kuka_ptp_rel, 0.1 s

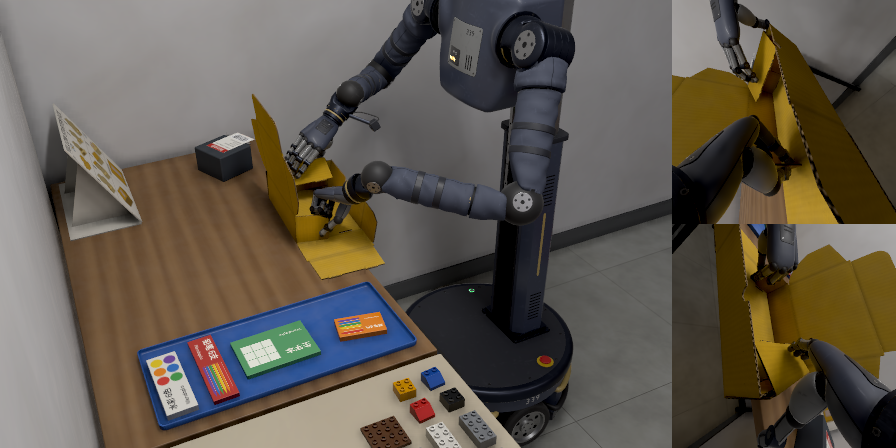R joints 9 43 -37 127 8 -61 6, 472 -179 869, 40 -26 -88, 73 67 14, 96, tips 15 -22 117, 21 116 118, 4 116 120, -12 117 116, -28 114 95. L joints 21 26 -38 100 47 -51 -58, 536 61 825, 51 -3 -86, -10 99 -9, 0, tips 8 -31 122, 19 -40 121, 6 -45 62, -11 -43 56, -22 -42 51. Torso joints 726. Base. Camera 1060 1441 1733, -32 -79 -52, -91 40 -5

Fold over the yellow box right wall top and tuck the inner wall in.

R: PTP_REL {A1 -0.75, A2 -2.56, A3 0.26, A4 0.20, A5 -3.06, A6 -2.93, A7 2.49}
